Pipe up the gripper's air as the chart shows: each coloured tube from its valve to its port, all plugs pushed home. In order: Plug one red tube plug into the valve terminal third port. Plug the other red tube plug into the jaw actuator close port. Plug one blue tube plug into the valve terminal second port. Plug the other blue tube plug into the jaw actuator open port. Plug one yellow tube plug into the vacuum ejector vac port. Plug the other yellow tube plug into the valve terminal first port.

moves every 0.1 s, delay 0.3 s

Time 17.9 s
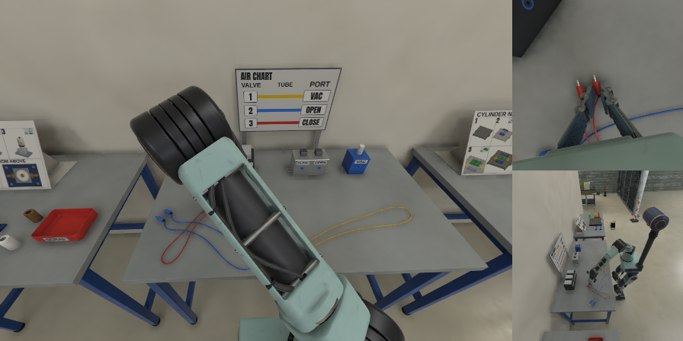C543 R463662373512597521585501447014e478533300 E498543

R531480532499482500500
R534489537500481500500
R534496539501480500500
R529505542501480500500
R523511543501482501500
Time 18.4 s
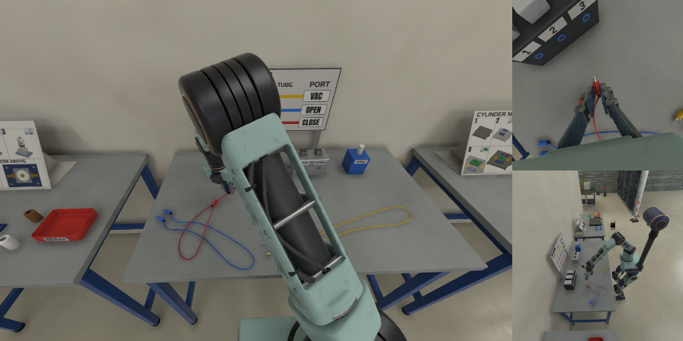C543 R475648385506597523596500472014e492525304 E498543

R515514536500488501500
R508512527501494500500
R502507514501497500500
hold
hold
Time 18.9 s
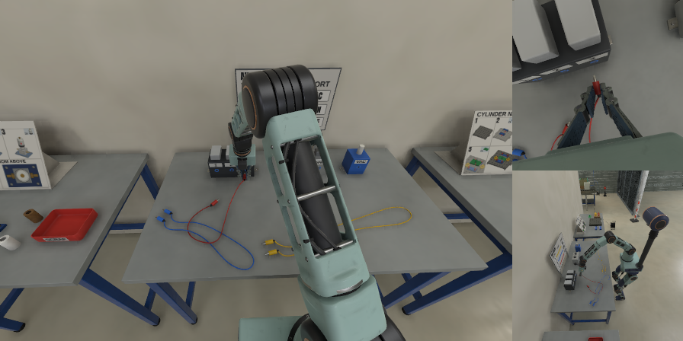C543 R487652405499597524600501501014e507531319 E498543

hold
hold
R501500500
R502499502
R502499503499500500500
R502499503
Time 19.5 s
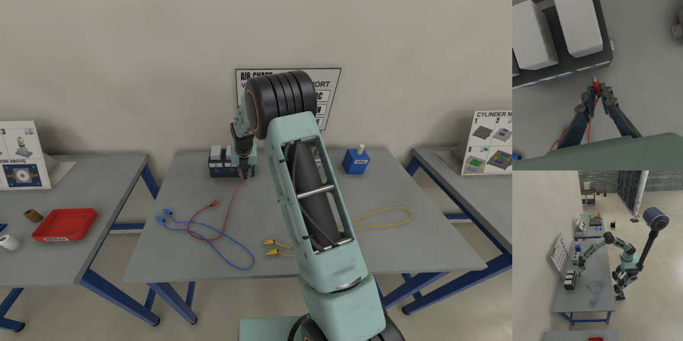C543 R488654408498597524600501503014e508533322 E498543

R503500503499500499500
R502499503499500499500
R502500504
R502500504499500500500
R501500506
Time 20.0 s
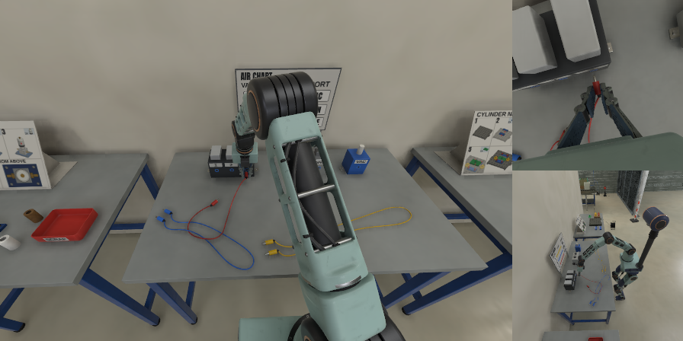C543 R489653409499597523600500503014e509534323 E498543

R500500506
R499500505
R499499505
R501499507
R501499508
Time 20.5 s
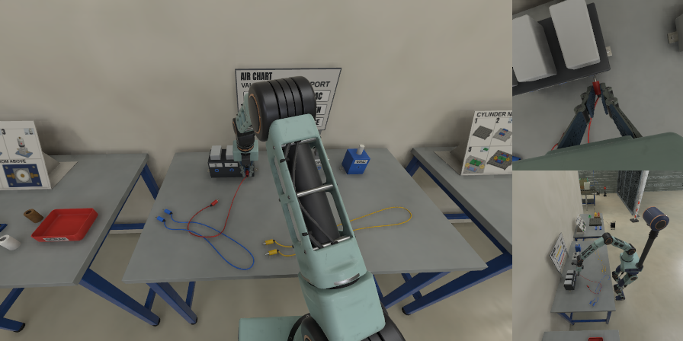C543 R490653412499598522600500503014e509536325 E498543

R501499508
R501499508
R501499510
R501500512
R501500514
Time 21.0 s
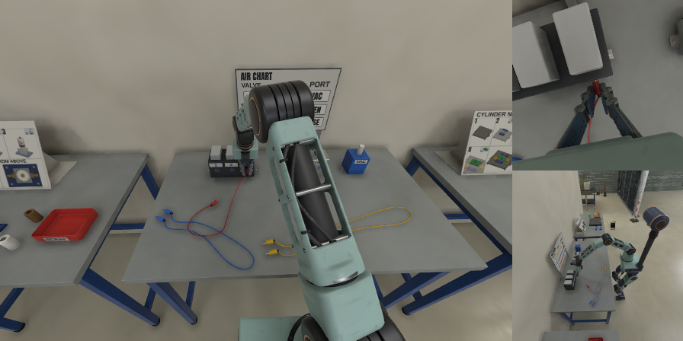C543 R489653414499598521600500503014e509538327 E498543

R501500514
R500501501500500500500
R501500501502500500500
hold
hold
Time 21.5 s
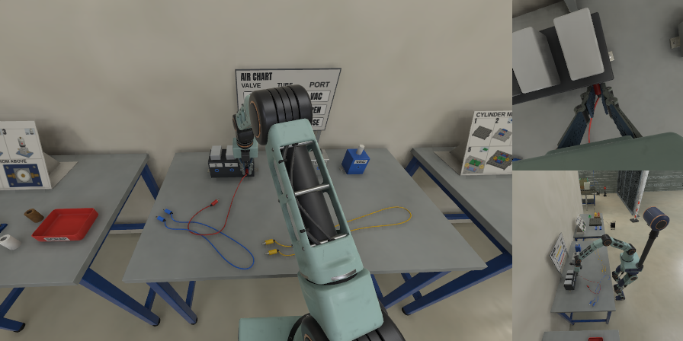C543 R489653416499598519600500503014e509541329 E498543

hold
hold
R501498500502500500500
R501498499
R501498499
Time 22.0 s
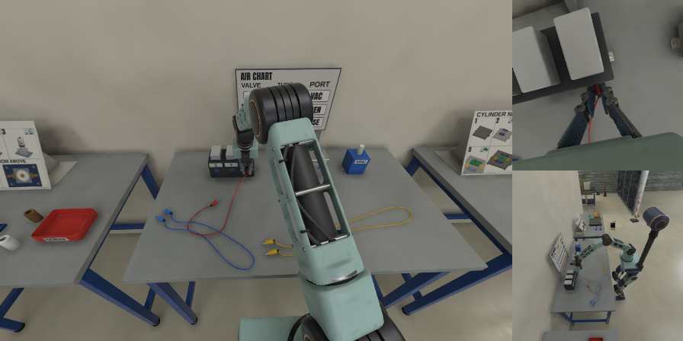C543 R489653415499598521600500503014e509540328 E498543

hold
hold
R500499500
hold
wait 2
R500500500
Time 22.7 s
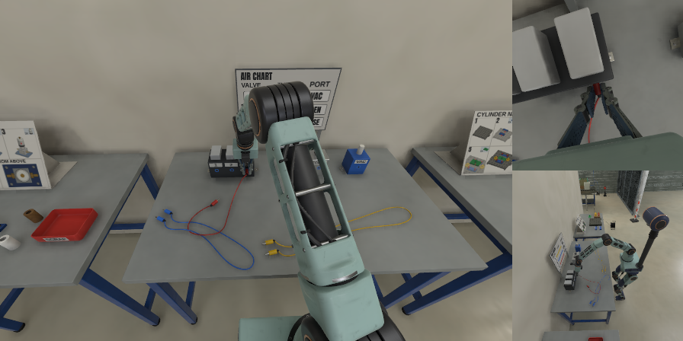C543 R489653415499598522600500503014e509539327 E498543

hold
hold
hold
R500500500500500500514
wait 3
R500498498
R501489493
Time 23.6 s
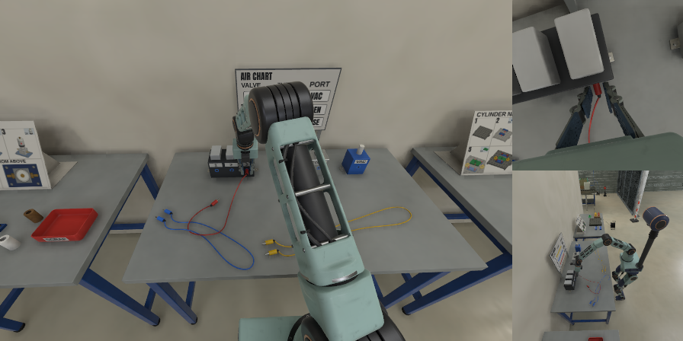C543 R489653415499598522600500503028e509539327 E498543

R499480487500501500500
R492477478500507500500
R484481471500514500500
R475487467500517500500
R470492466500518500500
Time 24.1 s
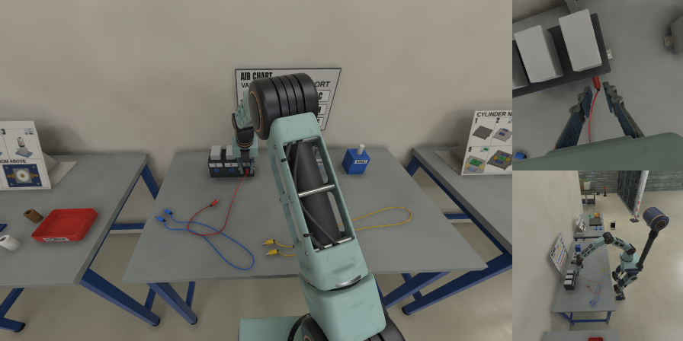C543 R489648411499597522600500502028e509535324 E498543

R466497467500519499500
R465502469500518499500
R464508471500518499500
R465513471500518500500
R464518473501518500500
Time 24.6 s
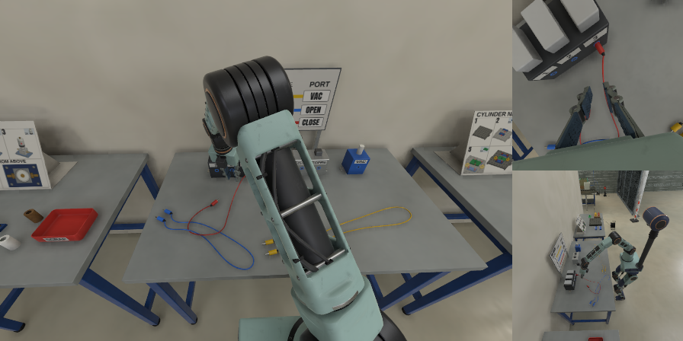C543 R473642393507597522595501469028e497527310 E498543

R466521476501518499500
R475520483500513499500
R484516489500508500500
R494508495
hold
